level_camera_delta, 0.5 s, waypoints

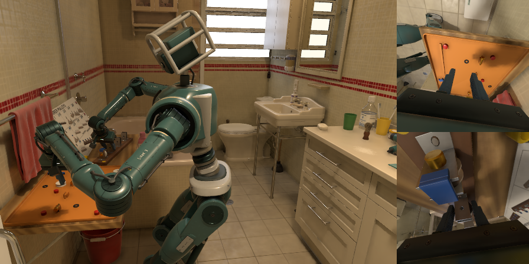R -480 542 1418, 7 82 57, -99 -1 12, 39. L -431 444 838, -1 93 36, -100 0 -4, 36. Base. Camera 590, 0 30 95, 100 -2 0

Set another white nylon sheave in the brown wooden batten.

R500503500500500499513 L499500500 B500500500
